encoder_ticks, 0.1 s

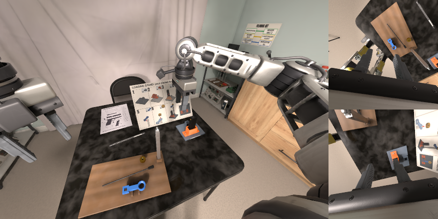R joints 94 50 -81 100 -86 101 -37, 453 -237 1016, 1 -1 -100, 100 -7 1, 46. L joints 111 44 -82 120 -66 101 -66, 333 142 1089, 0 0 -100, 57 -82 0, 50. Torso joints 397. Base. Camera 120 -31 1283, 74 -29 -61, -36 -93 0
3113,2621,1126,3181,1066,3200,1633,46,3307,2549,1110,3409,1300,3198,1294,50,397,0,0,2048

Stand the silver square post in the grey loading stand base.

3111,2554,1132,3231,1084,3199,1772,46,3307,2549,1110,3409,1299,3198,1293,50,397,0,0,2048
